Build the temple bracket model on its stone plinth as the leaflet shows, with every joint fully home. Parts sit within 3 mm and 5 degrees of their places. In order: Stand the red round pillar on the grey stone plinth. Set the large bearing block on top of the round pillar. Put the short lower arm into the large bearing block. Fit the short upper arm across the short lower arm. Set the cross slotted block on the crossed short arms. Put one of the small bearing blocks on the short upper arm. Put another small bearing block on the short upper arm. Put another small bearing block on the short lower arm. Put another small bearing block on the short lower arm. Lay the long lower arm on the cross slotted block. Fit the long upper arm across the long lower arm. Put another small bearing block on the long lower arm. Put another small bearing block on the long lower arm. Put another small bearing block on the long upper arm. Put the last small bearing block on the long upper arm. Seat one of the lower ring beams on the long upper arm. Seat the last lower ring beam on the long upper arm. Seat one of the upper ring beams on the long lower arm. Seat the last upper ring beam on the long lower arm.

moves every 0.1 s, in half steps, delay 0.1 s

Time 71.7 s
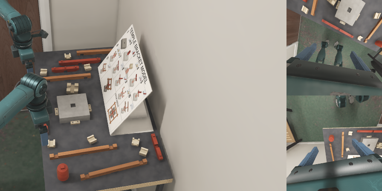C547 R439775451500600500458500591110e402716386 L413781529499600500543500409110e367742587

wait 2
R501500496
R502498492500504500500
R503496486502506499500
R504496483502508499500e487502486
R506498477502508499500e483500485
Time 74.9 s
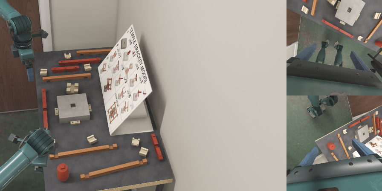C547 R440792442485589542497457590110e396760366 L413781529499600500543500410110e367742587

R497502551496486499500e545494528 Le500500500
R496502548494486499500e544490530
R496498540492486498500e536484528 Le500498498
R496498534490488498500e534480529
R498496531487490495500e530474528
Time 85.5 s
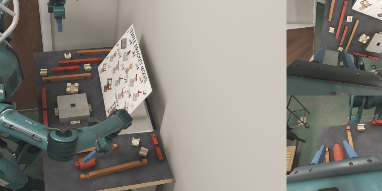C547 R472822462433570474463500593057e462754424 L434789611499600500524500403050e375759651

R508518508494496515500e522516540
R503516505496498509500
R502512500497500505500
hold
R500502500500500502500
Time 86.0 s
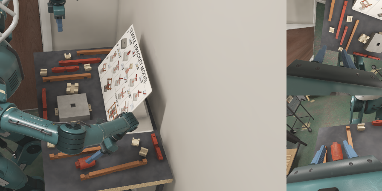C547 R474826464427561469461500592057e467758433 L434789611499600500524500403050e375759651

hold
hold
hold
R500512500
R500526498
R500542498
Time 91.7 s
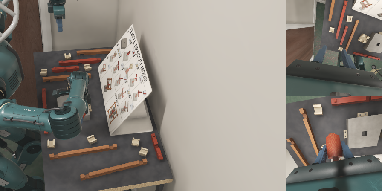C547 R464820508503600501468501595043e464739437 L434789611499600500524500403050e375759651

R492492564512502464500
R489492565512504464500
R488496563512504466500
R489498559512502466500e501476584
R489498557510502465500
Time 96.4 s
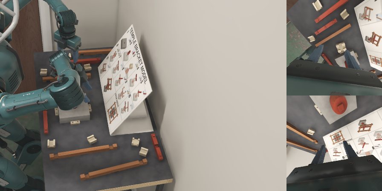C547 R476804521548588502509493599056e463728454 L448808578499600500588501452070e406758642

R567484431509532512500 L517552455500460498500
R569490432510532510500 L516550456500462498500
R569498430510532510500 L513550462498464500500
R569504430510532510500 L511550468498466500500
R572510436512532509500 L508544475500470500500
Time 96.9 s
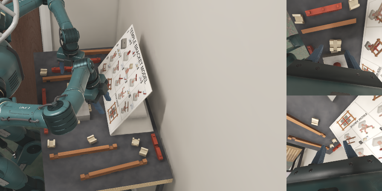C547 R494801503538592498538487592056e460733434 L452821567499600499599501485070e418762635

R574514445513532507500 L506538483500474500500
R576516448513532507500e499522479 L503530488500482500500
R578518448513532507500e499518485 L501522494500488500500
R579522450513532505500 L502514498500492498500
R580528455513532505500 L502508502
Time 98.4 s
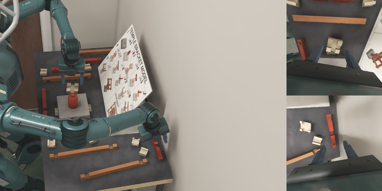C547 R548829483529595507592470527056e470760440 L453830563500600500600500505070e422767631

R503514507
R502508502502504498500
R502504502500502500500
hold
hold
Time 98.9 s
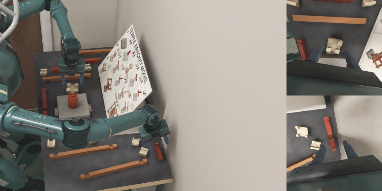C547 R548831484530595508592469524056e470761441 L453830563500600499600500505070e422767631

hold
L500508498
L500518498
L500532500
L502538502
L502536502
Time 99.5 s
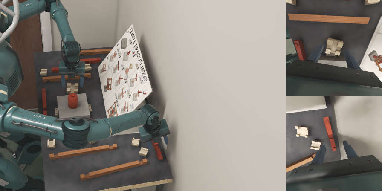C547 R548831484530595508592469524056e470761441 L453835563499600500600501505070e422769631

L500530500
L498522500
L500514500
L500508500
L500506500
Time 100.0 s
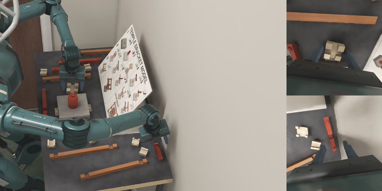C547 R548831484530595508592469524056e470761441 L453841563499600500600501505070e422772631

hold
hold
hold
L500500500500500500475
hold
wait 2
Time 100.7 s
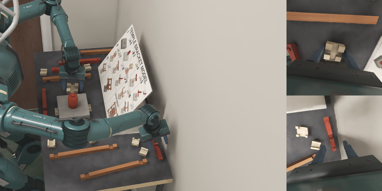C547 R548831484530595508592469524056e470761441 L453841563500600500600500505056e422773631

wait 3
L500500500500500500490
hold
hold
L500494500
L500486500
L500472500e499478504
L498456500
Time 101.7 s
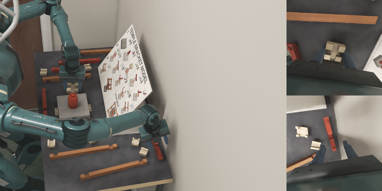C547 R548831484530595508592469524056e470761441 L453840563499600499600501505052e422771631

L498452498
L500460498
L500472500
L500482500
L500490500
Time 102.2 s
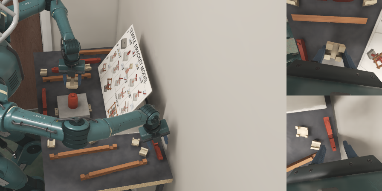C547 R548831484530595508592469524056e470761441 L453830563500600500600500505052e422766631

hold
hold
hold
L501488496
L502474492500498500500
L503458480500496500500
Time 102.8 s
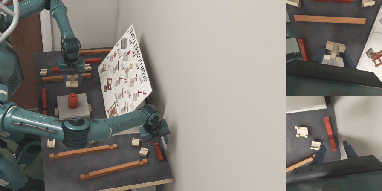C547 R548831484530595508592469524056e470761441 L453828563499600499600501505052e422766631

L505448468500494500500
L510440449500490500500
L511436435500488500500
L511438427500490500500
L511446427500490500500
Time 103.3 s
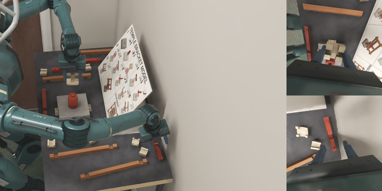C547 R548831484530595508592469524056e470761441 L455813551500600500599500512052e431757620

L510462430500490500500
L506482438500492500500e529480445
L502506455
L502522474500498500500
L500526490
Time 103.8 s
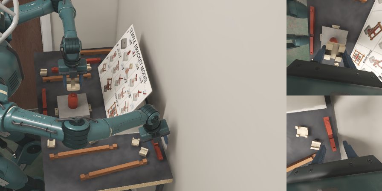C547 R548831484530595508592469524056e470761441 L457807537499600500598501518052e437753609

L500518498500498500500
L500512500498496500500
L500506500498492500500
hold
hold
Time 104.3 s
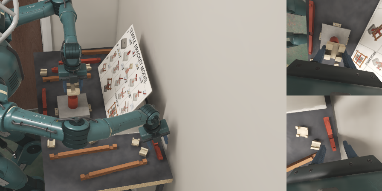C547 R548831484530595508592469524056e470761441 L457812535499600499598501522052e438756608

L500502500
L500510500
L500518500
L498518500
hold
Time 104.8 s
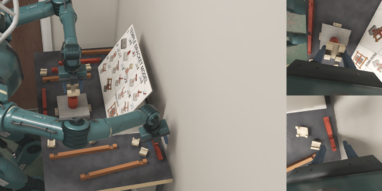C547 R548831484530595508592469524056e470761441 L457813535499600499597501523052e438757608

hold
hold
L500504500
L500512500
L500518500
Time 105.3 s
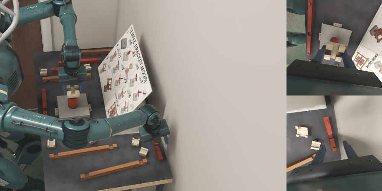C547 R548831484530595508592469524056e470761441 L457815535499600499597501523052e438757608

L500514500
hold
hold
R500500500500500500478 L500502500500500500515
L500502500500500500512
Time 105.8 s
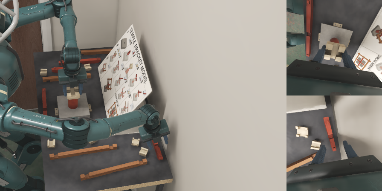C547 R548831484530595508592469524056e470761441 L457817535499600499597501523052e439759608

hold
R500500500
hold
hold
R500502500
R500514500
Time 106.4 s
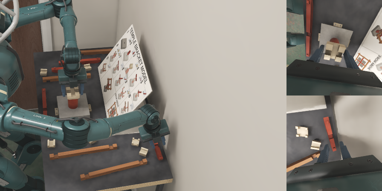C547 R548831484530595508592469524034e470761441 L457818535499600499597501523064e439759608

R498528498500502500500 L500498500
R500538498 L500490502
R502538500 L498480502
R502532500 L498470500
R502522498 L500464498
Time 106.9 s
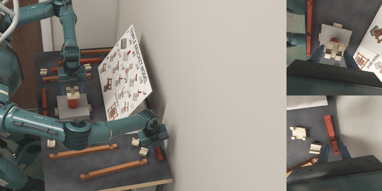C547 R548840484530595507592469523034e471765443 L456814535499600499597501523064e438757608

R500514498 L502466498
R500510500 L502474498
L502486500
L500494500
hold
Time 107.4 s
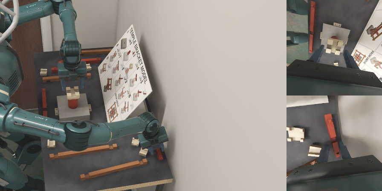C547 R549842484530595507592469523034e471767443 L457809535499600499597501523064e438754608

hold
hold
R500500500500500500474 L500494502500504500470
L499488506500510500500
L498486518500516500500
L497490530500522500500
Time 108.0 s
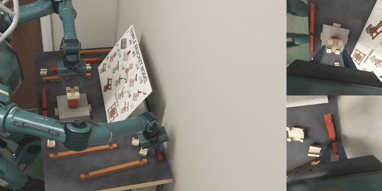C547 R549842484530595507592469523018e471767443 L457807536499600499598501518049e438754608

L494494544500528500500
R500500500 L495500550500534500500
R500494500 L494504554500536500500
R500484500 L492508554500536500500
R500466500e497476495 L489512555500536500500
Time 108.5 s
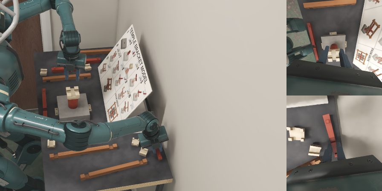C547 R549841484530595507592469523016e471766443 L455806548500600499600500490034e432755618

R500452500e500468498 L489516555500538500500
R502452502 L489516557500538500500
R502462500 L489516557502536500500
R502476500 L491518557502536500500
R502486500 L491520557500536500500
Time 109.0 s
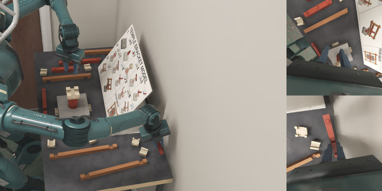C547 R549830484530595507592469523015e470760442 L452810562499600500591500458034e422759630

L491520559500538500500
L489520559500538500500
L489524557502538500500
L489526555502536500500
L491526555500536500500
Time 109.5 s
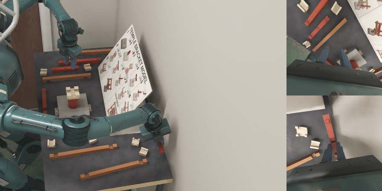C547 R549829484530595507592469523015e470759442 L449816577499600500572500430034e410763640

L491524555500538500500
L492526554500538500500
L493528550500536500500
L493530548500534500500
L493532541502534500500
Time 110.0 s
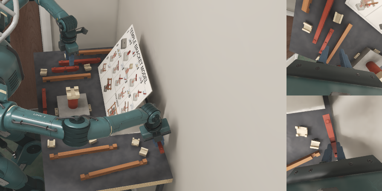C547 R549829484530595507592469523015e470759442 L447823591499600500545500411034e397767647

L495530532502530500500
L497528522500524500500
L497522514500518500500
L496518509500512500500
L499510504500506500500
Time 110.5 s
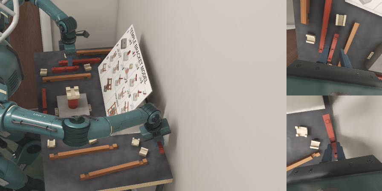C547 R549829484530595507592469523015e470759442 L445830597499600500524500403034e391769649

L502506502500504500500
hold
hold
hold
R488494491
R475488484500500502500
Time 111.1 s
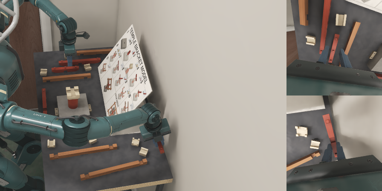C547 R549829484530595507592469523015e470759442 L445831598499600500522500402034e390770649

R461480475499500504500
R447476470
R432470466499498504500
R419466467499498506500
R411460476498500508500
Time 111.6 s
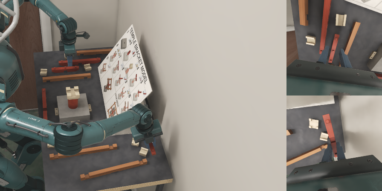C547 R538824477528596507593471524015e464754429 L445831598499600500522500402034e390770649

R406460489498500508500
R403460511498500508500
R405462532498500508500e476472480
R407464548498500508500e487472495
R409468557498500508500e496472507
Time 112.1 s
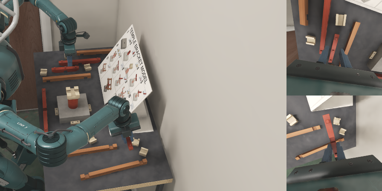C547 R514814477523597506594476524015e455748416 L445831598499600500522500402034e390770649

R413470564498500508500e506472520
R416470569498500508500e512472529
R420474574500500508500e516470538
R423476579500498508500e519468550
R426478582499498506500e523466563
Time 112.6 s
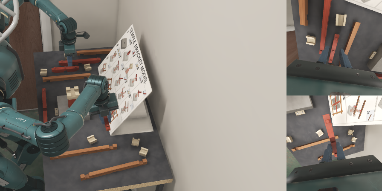C547 R491806493517598504595482525015e456740421 L445831598499600500522500402034e390770649

R427478586499500506500e523468569
R427486584499500506500e520470572
R428492580501500506500e518476574
R434494575501498506500e514478573
R437496570499498506500
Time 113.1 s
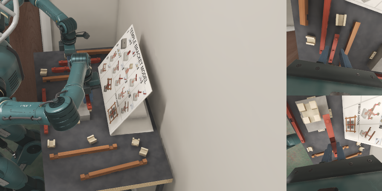C547 R470802516512599503596488525015e462731443 L445831598499600500522500402034e390770649

R445502561499500506500
R454508549
R467514536502500502500
R478520524
R489520512
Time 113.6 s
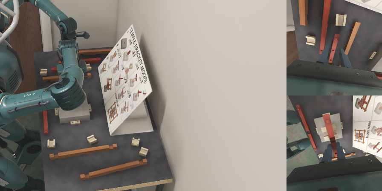C547 R459803529508600502596491526015e464729455 L445831598499600500522500402034e390770649

R498518502
R500512498500504500500
R500506498500508500500
hold
R500500500
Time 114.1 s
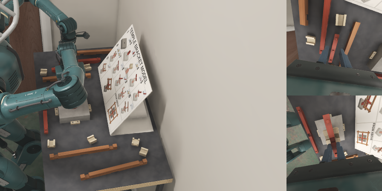C547 R457807530508600502597492523015e464731458 L445831598499600500522500402034e390770649

hold
hold
R500504500
R500508500
R500512498e506512499
R500510498e507514497
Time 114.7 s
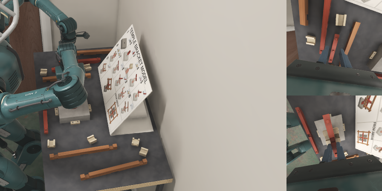C547 R457808530508600502597491523015e465731458 L445831598499600500522500402034e390770649

hold
hold
hold
R500504500
R500512500
R500518500e510520502
